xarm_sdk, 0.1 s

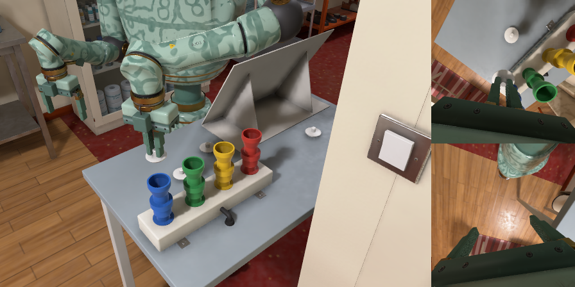R 332 -250 84, 0 0 -100, 0 100 0, 110. L 496 147 163, 0 0 -100, 3 100 0, 13. Base. Camera 1072 511 675, -75 -28 -60, -35 94 -1
right.set_servo_cartesian([331.7, -249.7, 83.6, 180.0, 0.0, 180.0])
right.set_gripper_position(850)
left.set_servo_cartesian([495.9, 147.0, 162.7, 179.8, 0.2, 178.5])
left.set_gripper_position(99)
base.move(0.0, 0.0, 0.0)

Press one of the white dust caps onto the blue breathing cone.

right.set_servo_cartesian([331.9, -249.7, 83.5, 180.0, 0.0, 180.0])
left.set_servo_cartesian([529.0, 166.4, 190.6, 179.8, 0.2, 178.5])
left.set_gripper_position(49)
